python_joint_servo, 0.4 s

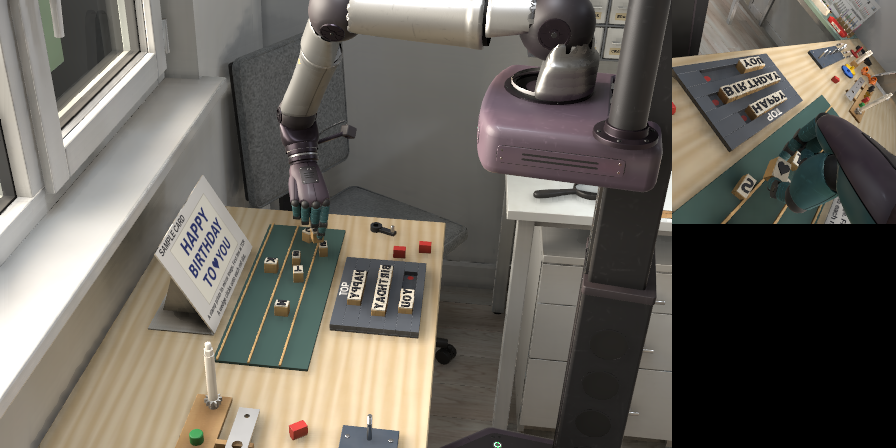R joints 0 91 -33 66 -116 -76 6, 480 -79 75, 0 0 -100, -51 86 0, 12, tips 16 28 124, 15 64 125, 6 45 62, -10 43 56, -22 42 51. Torso joints 915. Base. Camera 11 1352 986, 25 -82 -51, -96 -29 0
arm.servo_j([-0.007, 1.596, -0.571, 1.146, -2.020, -1.320, 0.098])
arm.gripper.move(0.012)
arm.move_thumb(0.016, 0.028, 0.124)
arm.move_index(0.015, 0.064, 0.125)
arm.move_middle(0.006, 0.045, 0.062)
arm.move_ring(-0.010, 0.043, 0.056)
arm.move_little(-0.022, 0.042, 0.051)
torso.move(0.915)
base.move(0.000, 0.000, 0.000)

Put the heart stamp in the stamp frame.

arm.servo_j([0.031, 1.525, -0.508, 1.387, -1.826, -1.197, 0.131])
arm.gripper.move(0.000)
arm.move_thumb(0.016, 0.041, 0.120)
arm.move_index(0.017, 0.051, 0.121)
arm.move_middle(0.006, 0.044, 0.063)
arm.move_little(-0.021, 0.041, 0.052)
